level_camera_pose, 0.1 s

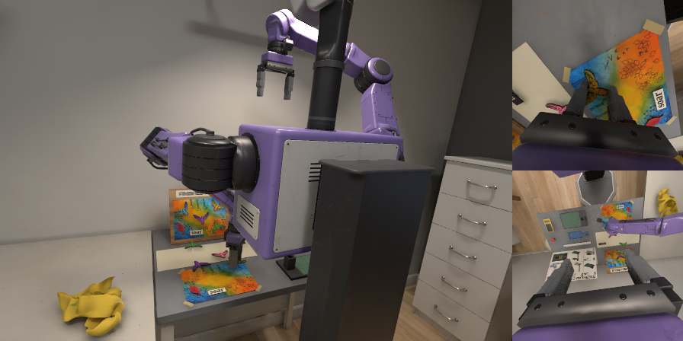R 53 -83 858, 0 100 0, -90 0 -44, 94. L -36 521 831, 0 100 0, -26 0 -97, 38. Base. Camera 560, 2 21 98, 100 -8 0
R513479464500600500410500456094 L491630458500600500474500403038 B500500500

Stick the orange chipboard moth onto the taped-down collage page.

L492631459500600500489500401029
